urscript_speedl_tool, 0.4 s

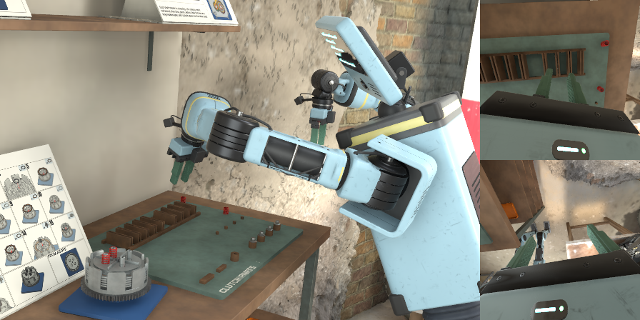R 292 411 2008, 0 100 0, 35 0 94, 100. L -125 466 1650, -24 95 22, 67 -1 75, 29. Base. Camera 602, 2 24 97, 100 -9 0

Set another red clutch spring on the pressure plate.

speedl(in_tool([0.000, 0.000, 0.000, 0.00, 0.00, 0.00]), a=5) # right
rq_move(23) # right
speedl(in_tool([0.097, 0.170, 0.061, -0.05, 0.15, 0.20]), a=5) # left
rq_move(187) # left
set_base([0.000, 0.000, 0.000])
